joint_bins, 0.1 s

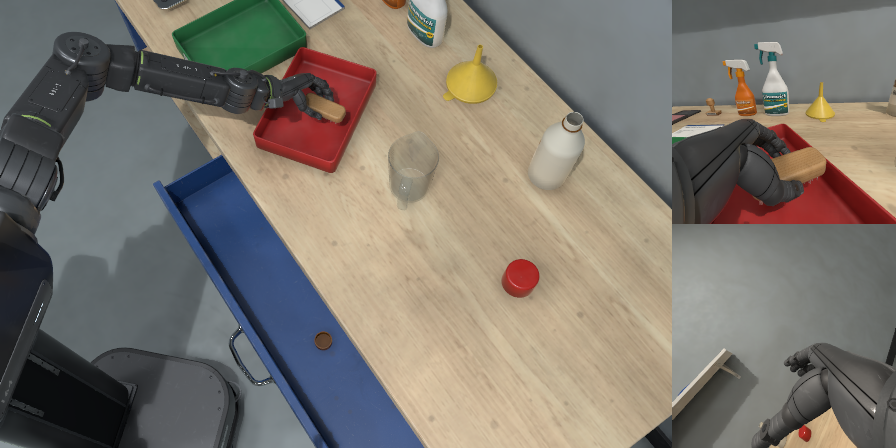R joints 28 23 -3 119 -117 50 -102, 546 -117 1345, 19 98 11, 98 -19 0, 81, tips 13 -10 103, 18 89 104, 3 89 105, -11 90 102, -24 88 86. L joints -38 66 15 82 0 -17 129, 411 661 971, 64 -9 -76, -32 -93 -16, 31, tips 13 -16 104, 17 -60 105, 3 -59 105, -11 -56 102, -23 -69 92. Torso joints 874. Camera 639 -150 2159, -11 41 -90, 98 20 -3

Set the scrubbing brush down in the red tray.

128 128 128 128 128 128 128 255 128 128 128 128 128 128 128 128 128 128 128 128 128 128 128 139 123 121 119 125 133 125 51 128 128 128 128 128 128 128 128 128 128 128 128 128 128 128 128
